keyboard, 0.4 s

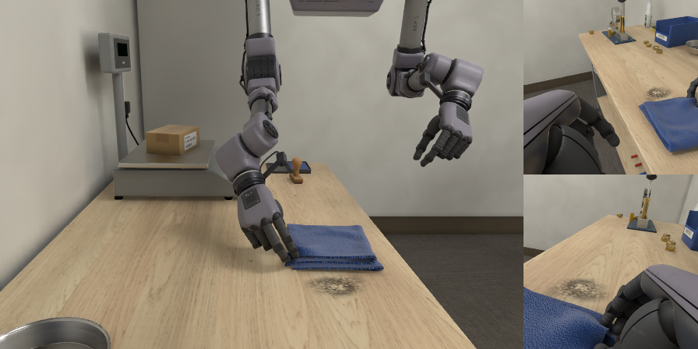R 60 346 714, 50 86 -11, -3 -11 -99, 19, tips 16 32 123, 22 65 124, 5 66 124, -11 40 61, -27 38 55. L 359 205 888, -50 87 3, -4 -6 100, 24, tips 15 -19 124, 23 -74 126, 5 -43 75, -11 -40 66, -27 -38 60. Base. Camera 367, 1 27 96, 100 -2 0

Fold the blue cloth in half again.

R> d3 f4 x11 thumb 0 3 -1 index 0 -3 0 middle 0 -2 0 ring 0 1 -3 little 0 1 -2 L> x1
